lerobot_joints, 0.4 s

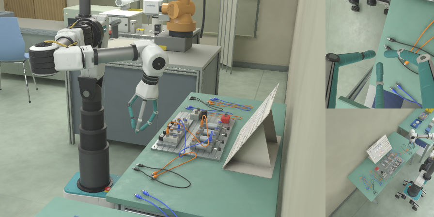R joints 97 89 -91 121 104 -101 56, 354 -460 179, -24 11 -97, 89 -37 -26, 20, tips 0 -16 199, 14 8 200, -14 8 199. Torso joints 350. Base. Camera 688 -1801 787, -16 92 -36, 98 19 3
{"j1.pos": 96.6, "j2.pos": 89.5, "j3.pos": -91.3, "j4.pos": 120.6, "j5.pos": 104.1, "j6.pos": -101.0, "j7.pos": 55.6, "grip.pos": 11, "thumb_x.pos": 0.0, "thumb_y.pos": -16.4, "thumb_z.pos": 199.5, "index_x.pos": 14.0, "index_y.pos": 8.4, "index_z.pos": 199.6, "middle_x.pos": -14.3, "middle_y.pos": 8.2, "middle_z.pos": 199.4, "t1.pos": 350.1, "forward.pos": 0.0, "left.pos": 0.0, "turn_left.pos": 0.0}

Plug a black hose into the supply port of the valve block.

{"j1.pos": 85.5, "j2.pos": 84.9, "j3.pos": -97.5, "j4.pos": 113.8, "j5.pos": 98.9, "j6.pos": -89.6, "j7.pos": 51.4, "grip.pos": 11, "thumb_x.pos": 0.0, "thumb_y.pos": -16.6, "thumb_z.pos": 199.6, "index_x.pos": 14.4, "index_y.pos": 8.4, "index_z.pos": 199.4, "middle_x.pos": -14.7, "middle_y.pos": 8.3, "middle_z.pos": 199.7, "t1.pos": 350.1, "forward.pos": 0.0, "left.pos": -0.1, "turn_left.pos": 0.0}
